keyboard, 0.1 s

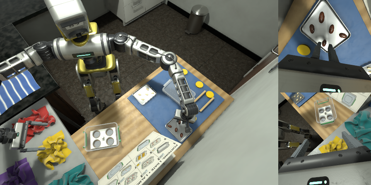R -483 761 144, 70 71 12, 17 0 -99, 110. L 249 907 261, 0 100 0, -96 0 28, 24. Base. Camera 960, -1 89 45, 100 1 0

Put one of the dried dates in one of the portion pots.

L> f3
